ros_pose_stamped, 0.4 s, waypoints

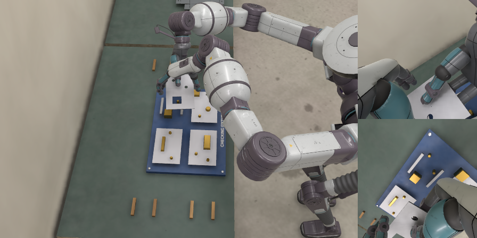R 782 -37 1063, -8 99 -13, 0 -13 -99, 0, tips 21 48 153, 29 65 155, 6 66 154. L 773 -3 1077, 5 5 -100, -99 -9 -5, 119, tips 21 14 152, 30 -130 153, 5 -131 154. Base. Camera 652 1089 2342, 7 -60 -80, -100 -7 -4
right_pose: {position: {x: 0.7819, y: -0.0372, z: 1.0627}, orientation: {x: -0.752, y: -0.029, z: 0.029, w: 0.658}}
right_gripper: {position: 0.0000}
right_thumb: {thumb_x: 0.0214, thumb_y: 0.0484, thumb_z: 0.1525}
right_index: {index_x: 0.0289, index_y: 0.0649, index_z: 0.1547}
right_middle: {middle_x: 0.0065, middle_y: 0.0660, middle_z: 0.1539}
left_pose: {position: {x: 0.7731, y: -0.0034, z: 1.0769}, orientation: {x: -0.737, y: 0.675, z: -0.001, w: 0.036}}
left_gripper: {position: 0.1190}
left_thumb: {thumb_x: 0.0212, thumb_y: 0.0138, thumb_z: 0.1516}
left_index: {index_x: 0.0301, index_y: -0.1297, index_z: 0.1533}
left_middle: {middle_x: 0.0055, middle_y: -0.1305, middle_z: 0.1543}
base: {forward: 0.0000, left: 0.0000, turn_left: 0.000}

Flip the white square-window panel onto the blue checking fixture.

right_pose: {position: {x: 0.7820, y: -0.0376, z: 1.0624}, orientation: {x: -0.752, y: -0.029, z: 0.030, w: 0.658}}
right_thumb: {thumb_x: 0.0236, thumb_y: 0.0663, thumb_z: 0.1460}
right_index: {index_x: 0.0287, index_y: 0.0529, index_z: 0.1494}
right_middle: {middle_x: 0.0063, middle_y: 0.0606, middle_z: 0.1511}
left_pose: {position: {x: 0.7744, y: -0.0033, z: 1.0618}, orientation: {x: -0.738, y: 0.674, z: -0.001, w: 0.033}}
left_thumb: {thumb_x: 0.0213, thumb_y: 0.0132, thumb_z: 0.1517}
left_index: {index_x: 0.0300, index_y: -0.1296, index_z: 0.1533}
left_middle: {middle_x: 0.0055, middle_y: -0.1301, middle_z: 0.1543}
